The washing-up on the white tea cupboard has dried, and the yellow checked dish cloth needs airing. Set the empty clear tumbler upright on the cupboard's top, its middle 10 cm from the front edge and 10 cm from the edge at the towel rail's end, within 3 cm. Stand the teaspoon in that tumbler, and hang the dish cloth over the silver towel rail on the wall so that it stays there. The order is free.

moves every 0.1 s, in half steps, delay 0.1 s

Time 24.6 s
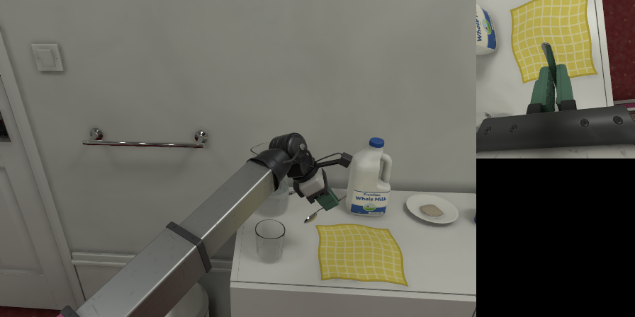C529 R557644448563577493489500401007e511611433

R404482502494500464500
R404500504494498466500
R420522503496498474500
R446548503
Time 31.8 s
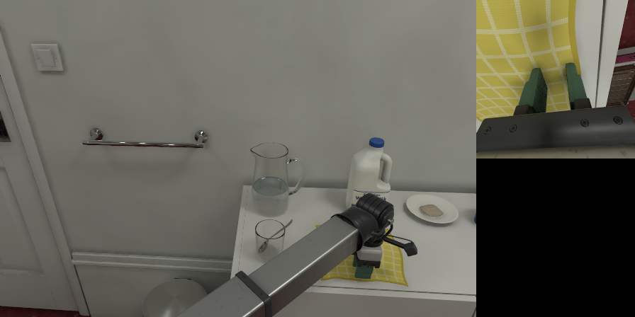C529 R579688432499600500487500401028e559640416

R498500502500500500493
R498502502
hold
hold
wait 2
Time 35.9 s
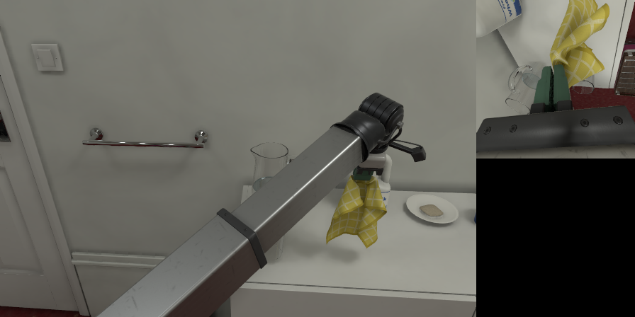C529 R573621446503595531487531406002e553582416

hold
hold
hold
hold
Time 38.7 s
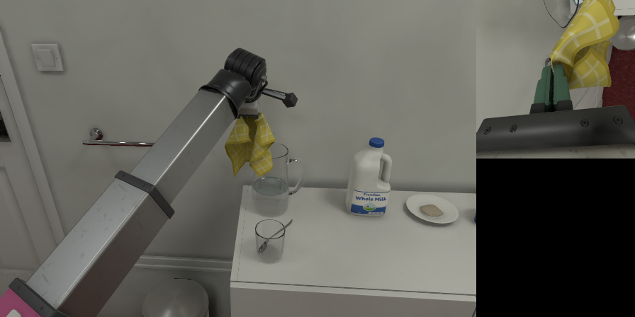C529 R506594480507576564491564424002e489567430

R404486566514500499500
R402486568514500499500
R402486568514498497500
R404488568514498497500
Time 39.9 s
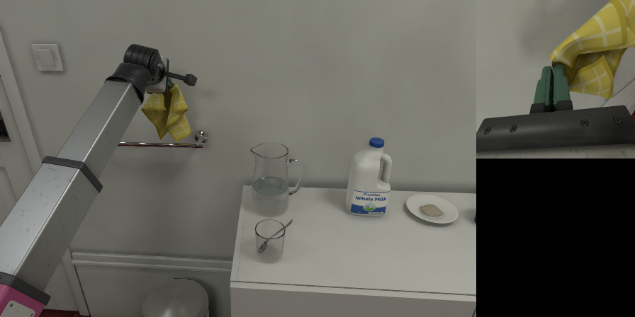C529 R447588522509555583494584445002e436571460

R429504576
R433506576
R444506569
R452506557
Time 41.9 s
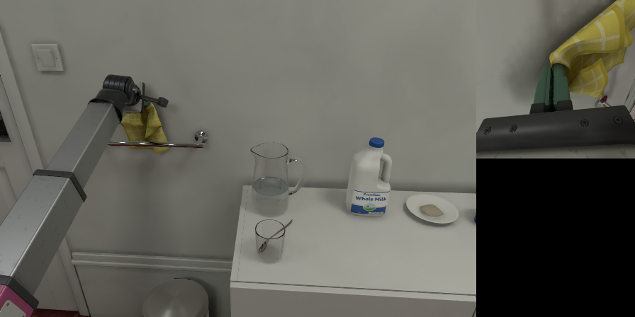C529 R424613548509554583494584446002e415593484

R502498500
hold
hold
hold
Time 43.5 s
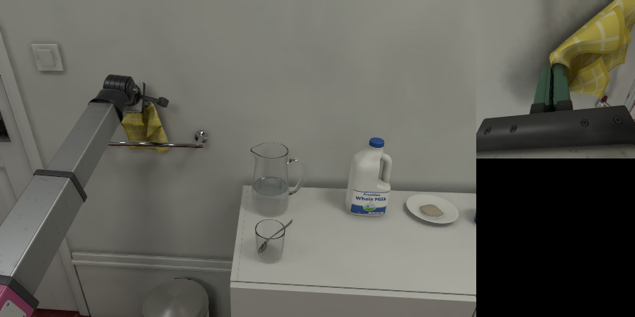C529 R424613548509554583494584446002e416593484

hold
hold
hold
hold
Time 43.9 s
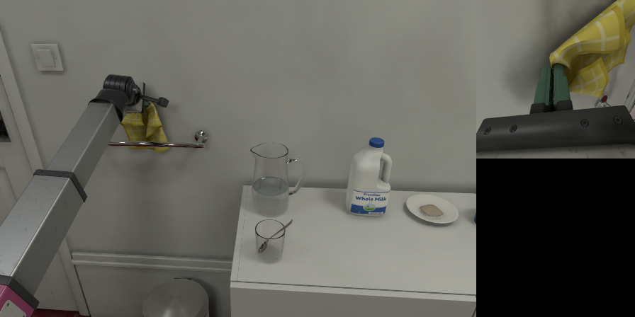C529 R424613548509554583494584446002e416593484

hold
hold
R500502500
R502522496502502500500
R503546490504504500500
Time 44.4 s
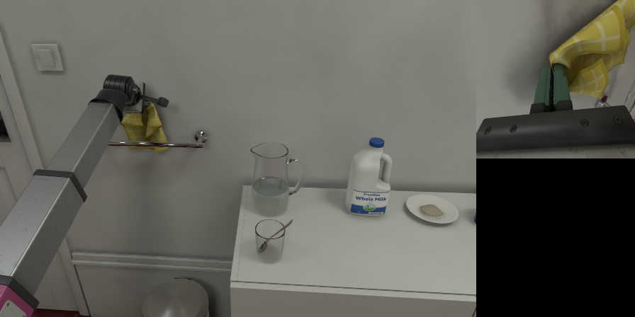C529 R424613548509554583494584446002e416594484

R503566486506508498500
R501574482508508498500
R500564474514506499500
R498548464522506497500
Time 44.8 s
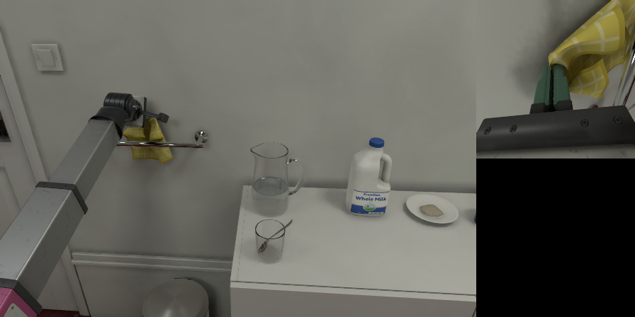C529 R424626546513551585493586450002e414606480

R495530456530504494500
R491518451537502492500
R489510447539500492500
R491512449538500494500
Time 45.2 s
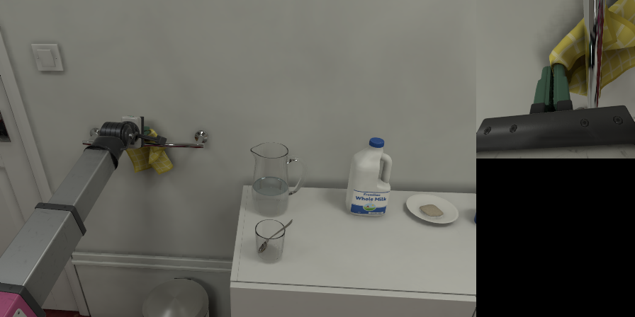C529 R423633537517532593494595468002e411621468

R493516455538500494500
R494522466539500492500
R495528478539500492500
R499534486539500492500
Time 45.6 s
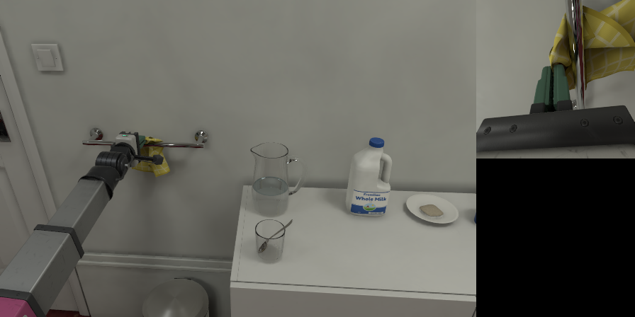C529 R422637528518505598499600495002e409637455

R500538492539500492500
R500542496538500494500
R500542500538500494500
R500542502537500492500
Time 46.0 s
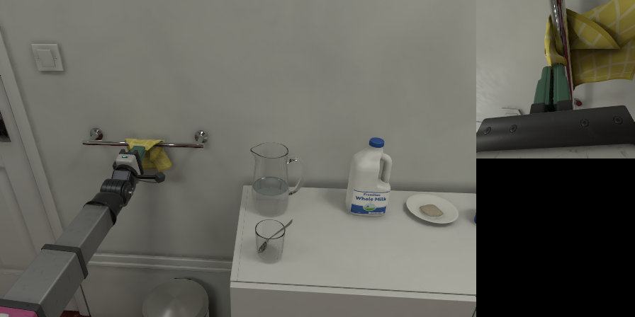C529 R421645525517477596504597522002e409656454

R502540506537500492500
R503538510534500494500
R503534516534500494500
R503532518532500494500
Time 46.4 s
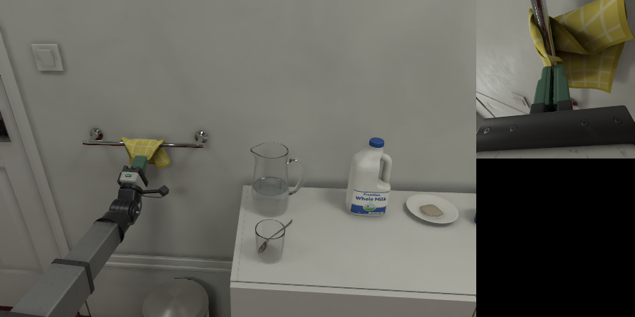C529 R422653526515453587508588547002e410674460

R503530518528500496500
R503526516524500495500
R501514510514500497500
R502504504506500498500
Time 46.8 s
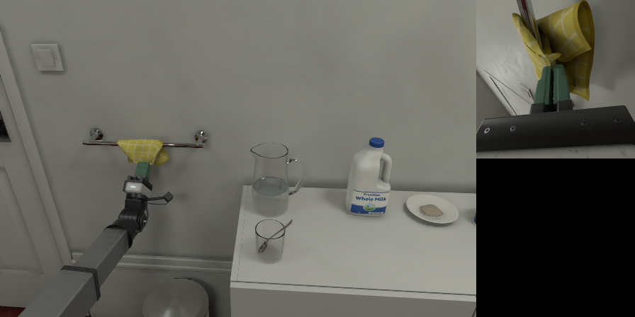C529 R422660530513435575511576564002e412687469

hold
hold
hold
hold
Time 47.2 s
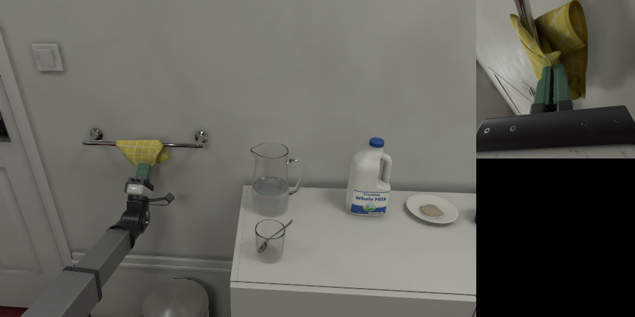C529 R422661530513433573512574566002e412689471

hold
hold
hold
hold
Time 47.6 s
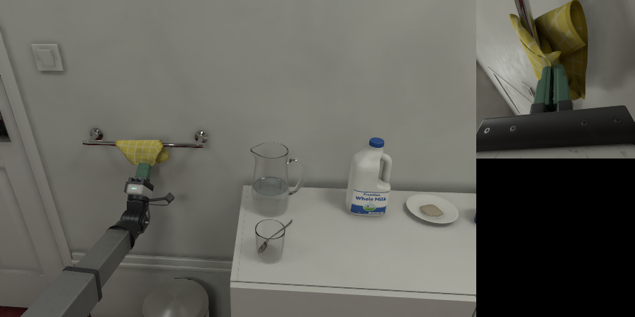C529 R422661530513433573512574566002e412689470

hold
hold
R500498500500500500528
hold
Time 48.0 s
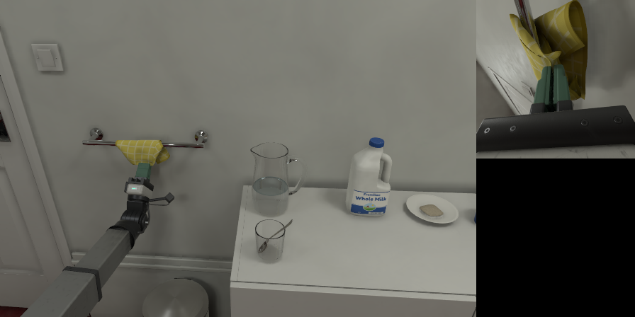C529 R422661530513433573512574566002e412689470

hold
hold
hold
hold
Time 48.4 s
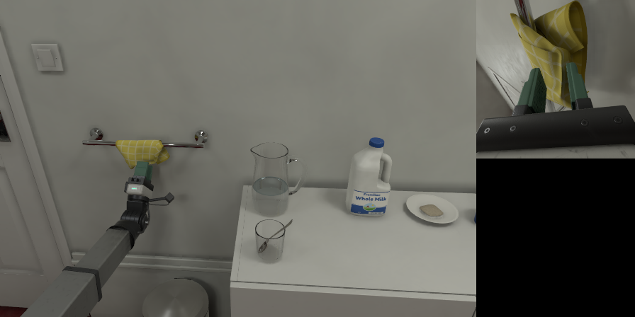C529 R422661530513433573512574566030e412689470

hold
hold
hold
hold
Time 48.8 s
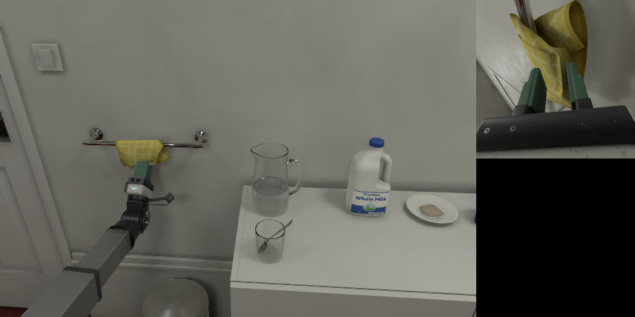C529 R422661530513433573512574566030e412689470

hold
hold
hold
hold
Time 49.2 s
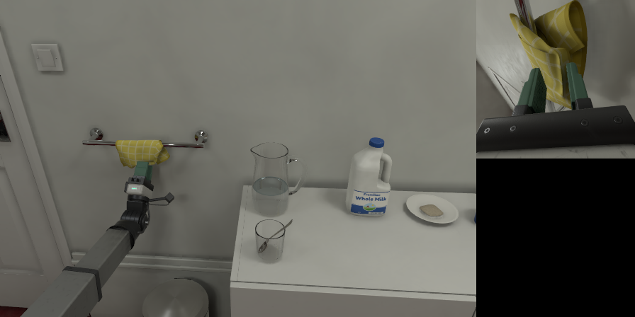C529 R422661530513433573512574566030e412689470

R497512486
R494526470500500500505
R492536459
R493538455500500500537
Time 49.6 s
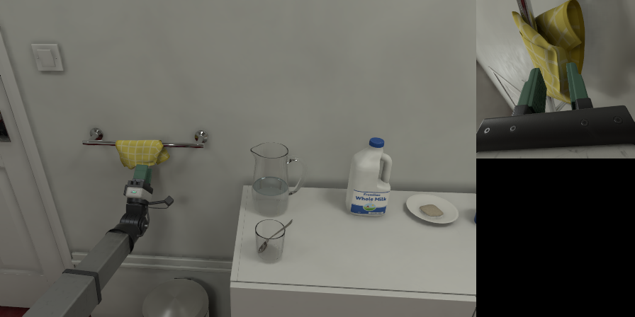C529 R422663527513433573512575566034e412691468

R489550443
R488562431500500500529
R488560433
R491548445
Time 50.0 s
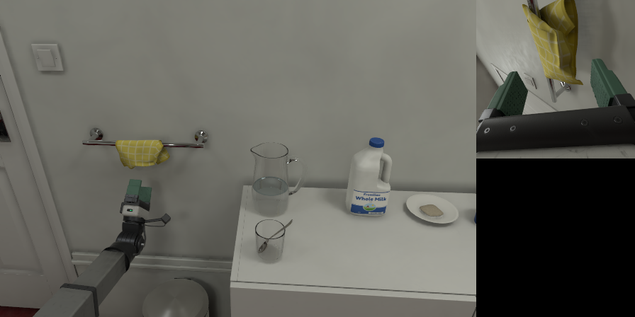C529 R420674516513433573512574566094e410700456

R496526470
R499508490
hold
hold
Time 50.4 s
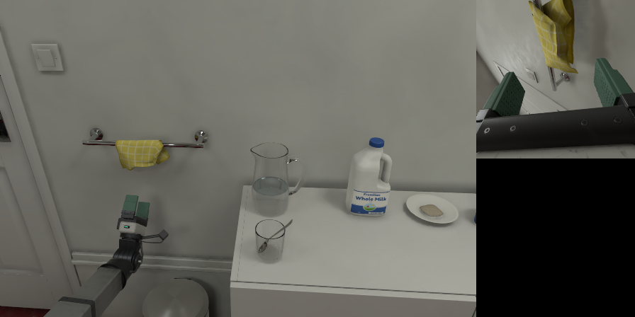C529 R418681508513433573512574566094e408706449

hold
hold
hold
hold
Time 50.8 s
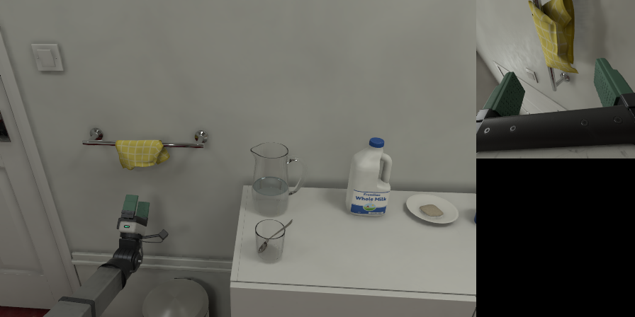C529 R418681508513433573512574566094e408706449

hold
hold
hold
hold
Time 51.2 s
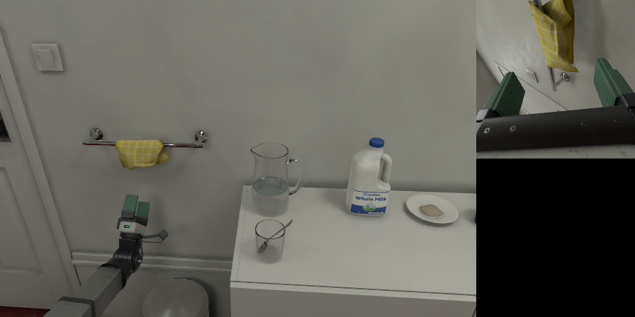C529 R418681508513433573512574566094e408706449

hold
hold
hold
hold
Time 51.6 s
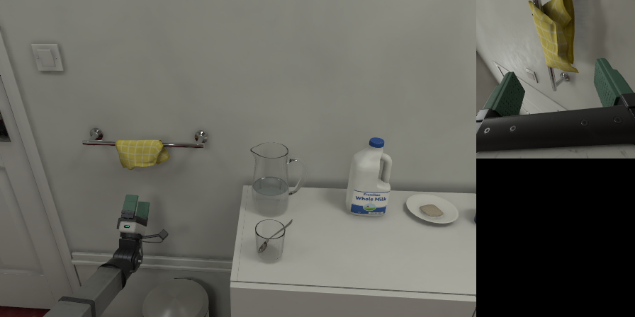C529 R418681508513433573512574566094e408706449

hold
hold
hold
hold
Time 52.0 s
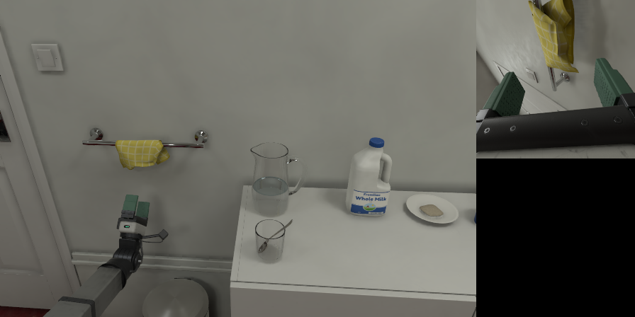C529 R418681508513433573512574566094e408706449

done
